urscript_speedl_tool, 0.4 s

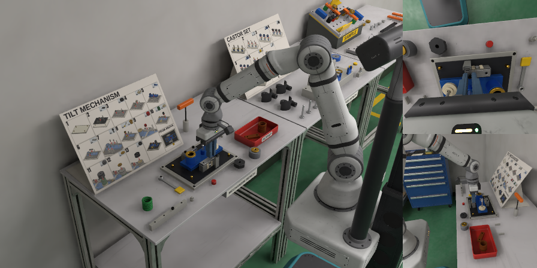R 34 1012 1341, 0 100 0, -68 0 -74, 9. Camera 1081, 0 57 82, 100 0 0

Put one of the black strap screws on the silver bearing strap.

speedl(in_tool([0.001, 0.001, 0.007, 0.00, 0.00, 0.00]), a=5)
rq_move(254)
